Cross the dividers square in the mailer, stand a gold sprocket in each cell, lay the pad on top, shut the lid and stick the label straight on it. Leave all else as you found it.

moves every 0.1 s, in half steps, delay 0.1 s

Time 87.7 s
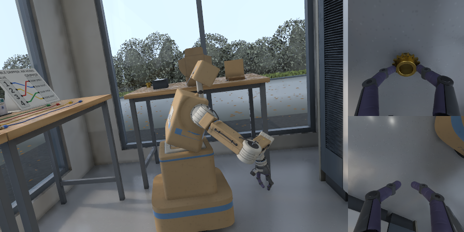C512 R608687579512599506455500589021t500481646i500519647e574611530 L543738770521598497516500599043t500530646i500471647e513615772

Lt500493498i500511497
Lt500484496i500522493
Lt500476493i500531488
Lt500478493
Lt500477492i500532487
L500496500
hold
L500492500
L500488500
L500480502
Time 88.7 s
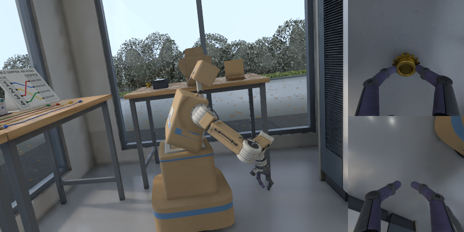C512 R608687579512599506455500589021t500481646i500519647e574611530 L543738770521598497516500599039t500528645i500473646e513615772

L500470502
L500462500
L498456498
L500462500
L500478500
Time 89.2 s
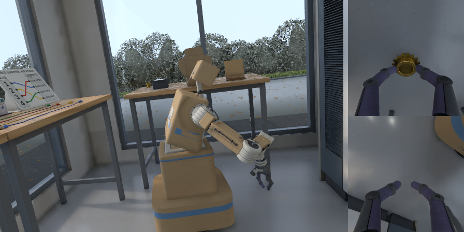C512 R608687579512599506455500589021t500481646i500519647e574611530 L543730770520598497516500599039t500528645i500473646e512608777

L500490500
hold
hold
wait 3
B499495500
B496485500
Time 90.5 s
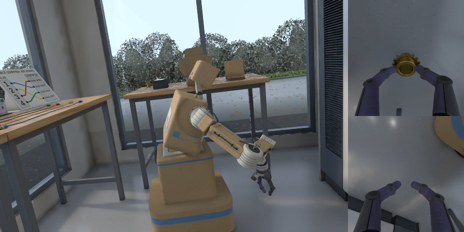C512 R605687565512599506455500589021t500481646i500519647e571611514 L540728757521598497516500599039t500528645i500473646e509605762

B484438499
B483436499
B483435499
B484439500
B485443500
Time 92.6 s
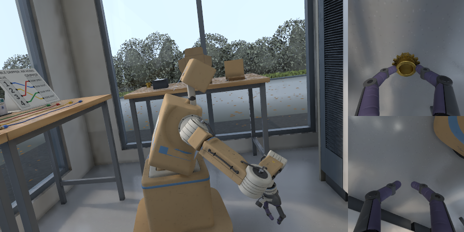C512 R590683501513599506455500589021t500481646i500519647e556607452 L527725692521598497517500599039t500528645i500473646e495602700

R500454500e495458503 L500452500e494460499
R500448500e495454505 L500448500e494454501
R500446498e497454505 L500444500e495452503
R500448498e497454505 L500446500e495454503
R498456500e495458505 L500454498e496460499
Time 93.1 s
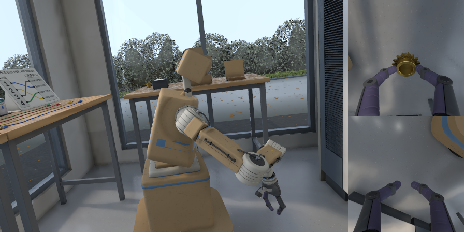C512 R591670501514599506455501589021t500481646i500519647e554595453 L528712692522598496517500599039t500528645i500473646e493591700

R498460500e495458505 L500458498e495464497
R500458500e495458505 L500456500e495464497
R500452500e495456505 L498452500e496458499
R498452500e495454505 L498452500e496458499
R498454498e495454503 L500452500e496458499
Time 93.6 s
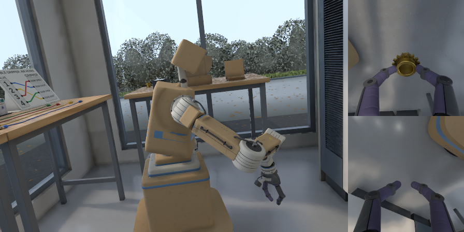C512 R591658501513599506455501589021t500481646i500519647e553583454 L528701692521598496517500599039t500528645i500473646e491580700

R498460498e495456503 L500454498e496462499
R500458498e495458505 L500454498e496460499
R500456500e495456505 L500454500e496460499
R500452500e497454505 L498452500e496458499
R498456498e495456505 L498452500e496460499
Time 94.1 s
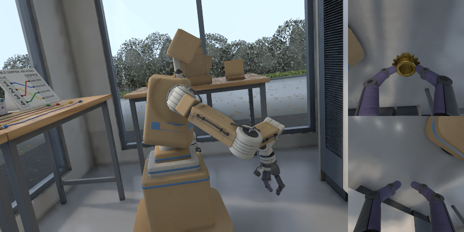C512 R591648501513599506455501589021t500481646i500519647e551571455 L528690692521598496517500599039t500528645i500473646e490569700

R498458498e495458505 L500456500e495462497
R498454500e497454505 L500452500e496460499
R498456500e497456505 L498452498e496460499
R500458498e495458505 L498454500e498460498
R500454498e497456505 L500452500e498458498
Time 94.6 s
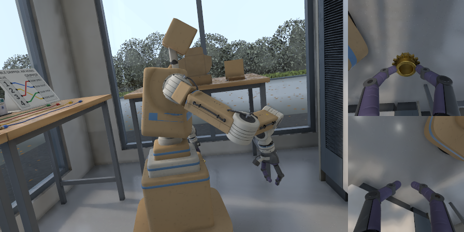C512 R591636501513599506455501589021t500481646i500519647e550559456 L527677692521598496517500599039t500528645i500473646e488558699

R498456498e497456505 L500454498e498460498
R498454498e497454505 L498452498e498458498
R498456498e497454505 L498454500e498460498
R498454500e497456505 L498452498e496458499
R498458500e497458505 L498456498e498462498
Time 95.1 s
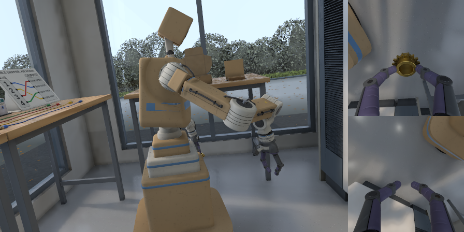C512 R591624501513599506455501589021t500481646i500519647e549547457 L527666693521598496517500599039t500528645i500473646e487547699

R498456498e497456505 L500454500e498460498
R498456498e497458505 L500454498e498460498
R500456500e499458504 L498452498e498460500
R500460500e499460504 L498456498e498462498
R498460498e497460505 L498458500e498464498
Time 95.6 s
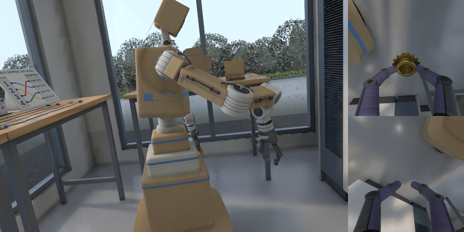C512 R591613501513599506455501589021t500481646i500519647e548535458 L527654692521598496517500599039t500528645i500473646e486536699

R498456498e499458504 L498456500e498462498
R498458498e499458504 L498454500e498460498
R498460498e499458504 L498454498e500460498
R498458498e499458504 L498454498e500460498
R498456498e499458504 L500454498e500460498
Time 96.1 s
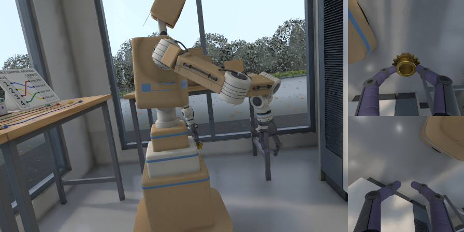C512 R590603501513599506455501589021t500481646i500519647e547524458 L527645692521598496517500599039t500528645i500473646e485525698

R498456498500500502500e499458504 L498454498500500502500e500462498
R500458498e499460506 L498456498e500462498
R500460498e499460504 L498458500e499464496
R498466498e497462505 L500464500e499468494
R498472498e497468505 L498470498e501474494
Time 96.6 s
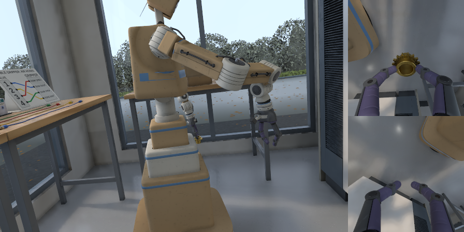C512 R590591501512599506455500589021t500481646i500519647e546513459 L527633692521598496517500599039t500528645i500473646e485515698

R498480498e497478505 L498476498e501480496
R498484498e498486502 L498482500e500488498
hold
hold
hold
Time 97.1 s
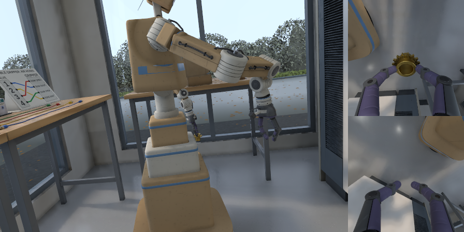C512 R590587501512599506455500589021t500481646i500519647e545507460 L527628692520598496517500599039t500528645i500473646e485511697

hold
L498492498
R500490500e500492502 L500486498e500492502
R500480500e500484502 L500478498e500484500
R498470498e498474502 L500470500e500474500
R498462498e498466502 L500462500e500466498
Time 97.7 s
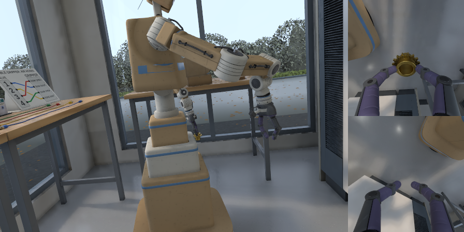C512 R590585501512599506455500589021t500481646i500519647e546506460 L527626692520598496517500599039t500528645i500473646e484509697

R498454498e498458502 L500452500e498458500
R498448498e500454502 L498444498e497452505
R498448498e500456502 L498444498e499452504
R500454498e498458502 L500452500e500456502
R500458498e498458502 L500454500e500460500
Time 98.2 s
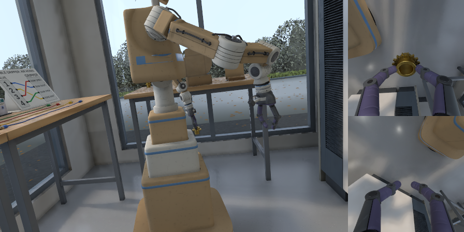C512 R590573501513599506455500589021t500481646i500519647e545495460 L527615692521598496517500599039t500528645i500473646e484497697

R498458498e500458502 L500454498e500460500
R498460498e498460502 L498458498e500462498
R498458498e498460502 L498456498e500460498
R498454500e498458502 L498452498e500458500
R498458498e500460502 L498456498e500460500
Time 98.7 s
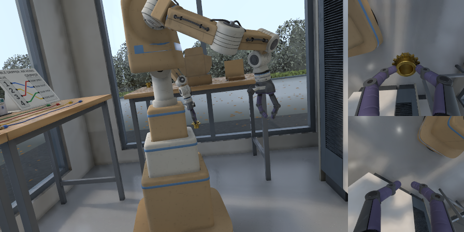C512 R590562501512599506455500589021t500481646i500519647e545484461 L527604692521598496517500599039t500528645i500473646e483486697

R498460498e500460502 L498458498e500462500
R498460498e500462502 L500458498e500462500
R500458498e500462502 L500456500e500462500
R498460498e500462502 L498456500e500462500
R498460498e500462502 L498458498e500462498
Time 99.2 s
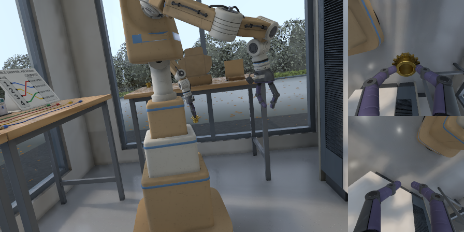C512 R590551501512599506455500589021t500481646i500519647e545473461 L527593692521598496517500599039t500528645i500473646e483476697

R498458498e500460502 L498456498e500460500
R498460498e501462504 L498458498e502462500
R500458498e500460502 L498456498e500460500
R498458498e500460502 L500456498e500460500
R498458498e500460502 L498456498e500460500
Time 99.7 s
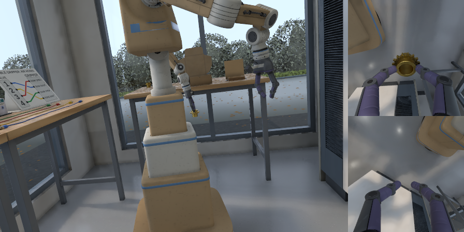C512 R590541501512599506455500589021t500481646i500519647e544463461 L527582692521598496517500599039t500528645i500473646e483466697

R498462498e501462504 L498458498e502464498
R500458498e501460504 L498456498e500460498
R498456498e500458502 L500454498e502460500
R498456498e500460502 L498454498e502460500
R498460498e500460502 L498458498e502462498
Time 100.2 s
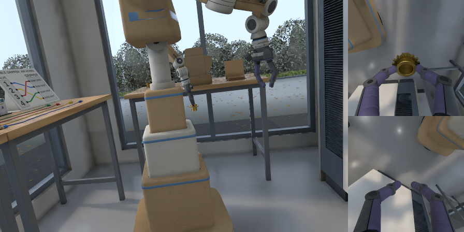C512 R590531501512599506455500589021t500481646i500519647e544452461 L527573692520598496517500599039t500528645i500473646e483455697

R498468498e499462504 L498464498e503468493
R498476498e499472504 L500474498e503478493
R498486498e500486502 L500484498e501490496
Le500496500
hold
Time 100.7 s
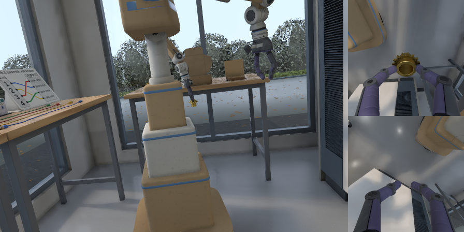C512 R590523501512599506455500589021t500481646i500519647e544444462 L527565692520598496517500599039t500528645i500473646e483448696

L498494498
hold
hold
R474482493e494490481 L509470476502496500500
R449470490e488476460 L521446455502492500500
R438466488e489468455 L526436446500490500500
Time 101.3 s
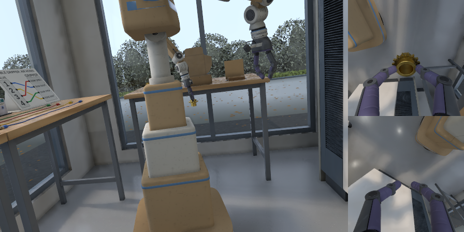C512 R589522501512599506455501589021t500481646i500519647e543443460 L527563691520598497515500599039t500528645i500473646e482447697

R438466488e492464459 L526438446500488500500
R438466488e492462461 L526440446500488500500
R441466490e490462463 L526440448498490500500
R439466490e494458469 L528440447498490498500
R438466488e494454471 L527440443500490500500
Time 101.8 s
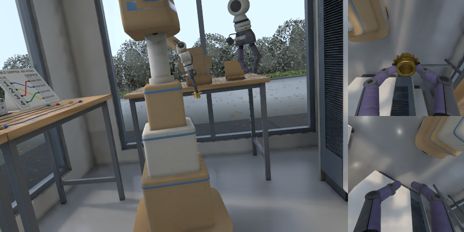C512 R573513498513599506455501589021t500481646i500519647e540434449 L535547677521598500505499600039t500528645i500473646e484441700

R438466488e494454473 L527446441500490500500
R438466488502498502500e491456475 L530448439498490500500
R438466488e492456479 L532454436498490500500
R443468489e495458485 L533460434500490500500
R464480495e501474494 L533466432500490502500e567546458
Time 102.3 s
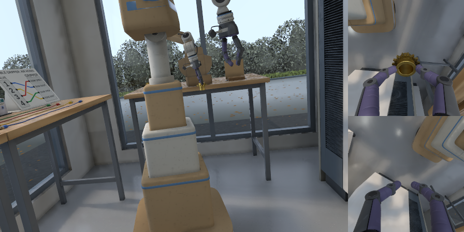C512 R557505495513599507454500589021t500481646i500519647e538422441 L543533661521598501495500600039t500528645i500473646e491445697

R485492499 L534470430500492502500e583536456
L536474429500492500500e595522454
L536476425500492500500e613494456
L534476430500492502500e626464458
L535474432500490502500e627450451
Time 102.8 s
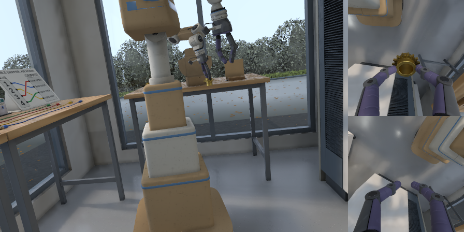C512 R552502495513599507454500589021t500481646i500519647e537419440 L553526642522598503487500599039t500528645i500473646e513452686

R498498498 L533474432500490502500e617448441
L531476432500490502500e598452433
L534474430500490502500e585456425
L535472432500490502500e570458424
L534472430500490500500e561458422
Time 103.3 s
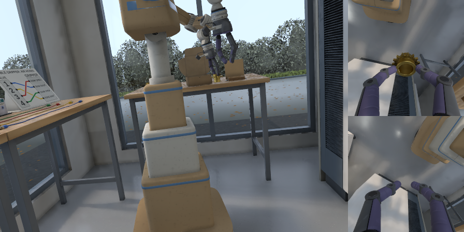C512 R552502495513599507454500589021t500481646i500519647e537419440 L563521624521598505478499598039t500528645i500473646e541440670

L533474432500492500500e552456424
L534474430498492500500e545452421
L533474432498492500500e535452421
L533474432500490500500e528454419
L532474436500492500500e521456422
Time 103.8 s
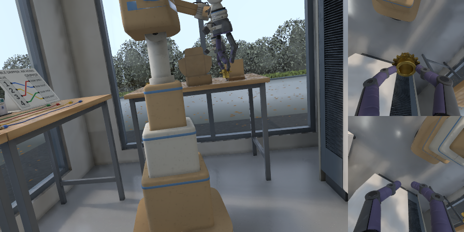C512 R552502494512599507454500589021t500481646i500519647e537419440 L573515605520598507470499595039t500528645i500473646e555428648

L518482459e511472453
L505490487500498498500e503488485
Le500500500
hold
hold
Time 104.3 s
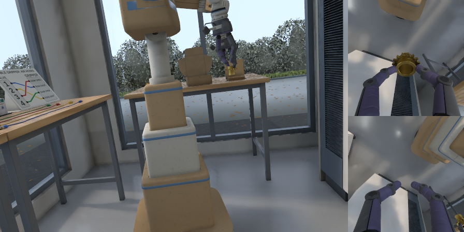C512 R552502494513599507454500589021t500481646i500519647e537419440 L577512596520598508466499594039t500528645i500473646e557422637

hold
hold
L496498501
hold
hold
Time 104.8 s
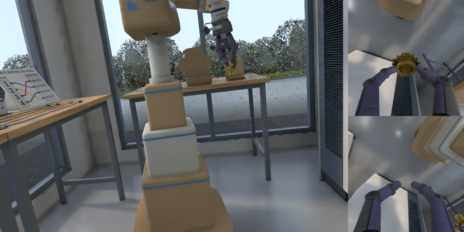C512 R552502494512599507454499589021t500481646i500519647e537419440 L577512595520598508466499594039t500528645i500473646e557422637

R496496501
hold
hold
B500501501
B502507504
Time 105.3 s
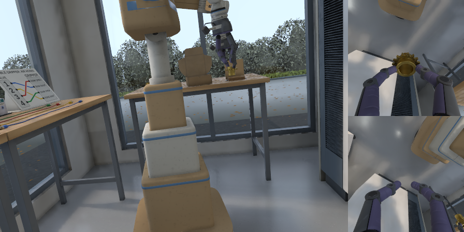C512 R552502494512599507454500589021t500481646i500519647e537419440 L577512595520598508466499594039t500528645i500473646e557422637

B505516509
R500496508 L497498507498500500500 B508525515
B510533520
B511540524
B513547528
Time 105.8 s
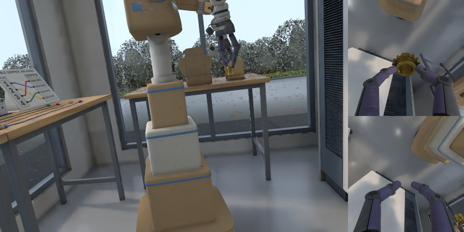C512 R557502505512599508451499587021t500481646i500519647e546419454 L578512607519598508463499593039t500528645i500473646e557422652

B515554532
B517559536
L499496504 B518563538
B518565539
B518568541
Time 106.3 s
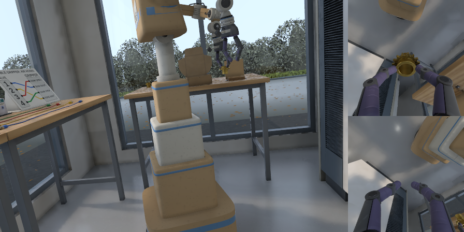C512 R571502547511599509440500580021t500481646i500519647e565419492 L579512651518598510451500587039t500528645i500473646e552422690

B518568541
B518568541
B518565539
B517562537
B516559535
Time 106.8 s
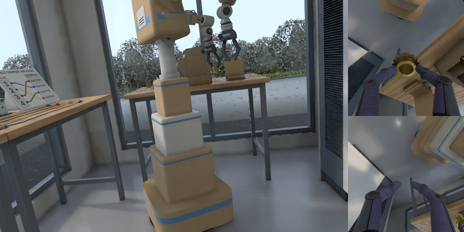C512 R579502598510599510429500570021t500481646i500519647e582419541 L572512702516598513438500579039t500528645i500473646e539422735

B515553532
B514547528
B512541524
B509534520
B507525515
